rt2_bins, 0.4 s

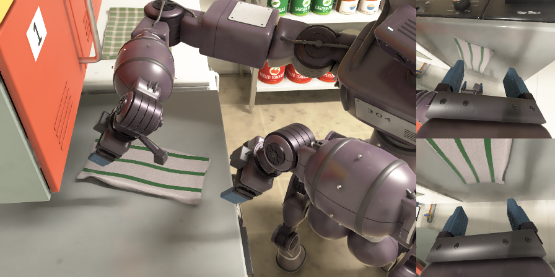R 694 -467 967, 12 -62 -78, 87 44 -22, 79. L 586 -190 968, 7 -55 -84, 87 44 -22, 79. Camera 1028 100 1605, -54 -45 -71, -65 76 1

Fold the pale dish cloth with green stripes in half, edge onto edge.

0 120 132 133 129 128 128 41 122 134 133 128 126 128 41
